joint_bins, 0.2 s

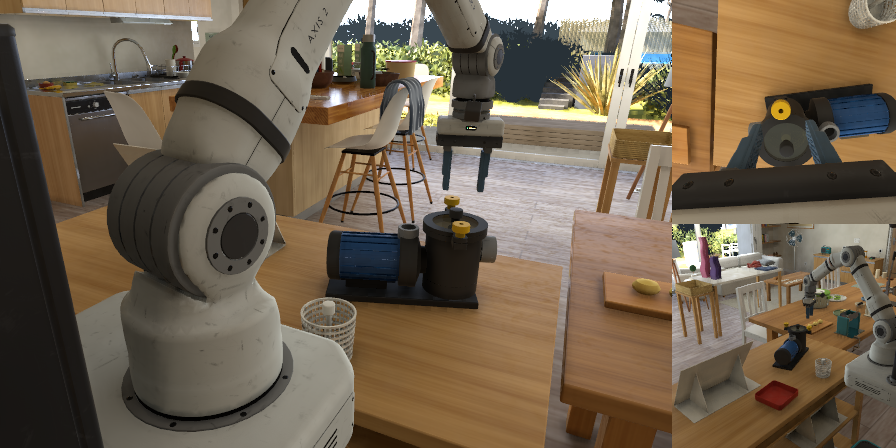R joints 11 35 90 0 55 150, 635 -107 275, 0 1 -100, -32 95 1, 51. Torso joints 585. Base. Camera -240 -296 528, 83 43 -36, 46 -89 1

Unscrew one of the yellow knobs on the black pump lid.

129 137 128 128 119 171 118 128 128 128 128
